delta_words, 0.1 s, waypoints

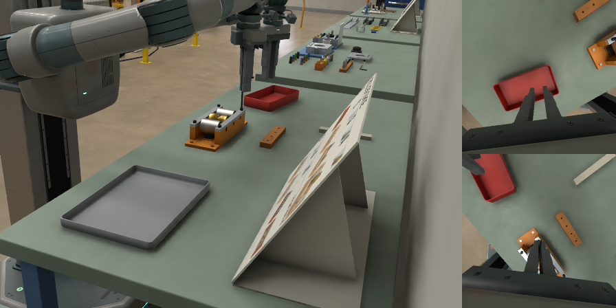R 59 343 1300, 1 100 0, 42 0 -91, 4. L 143 361 1531, -1 100 0, -72 -1 -69, 22. Base. Camera 467, 2 39 92, 100 -5 0

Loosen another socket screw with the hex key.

R left 2 up 12 near 3 tipnear 1 close 4 L right 0 ccw 1
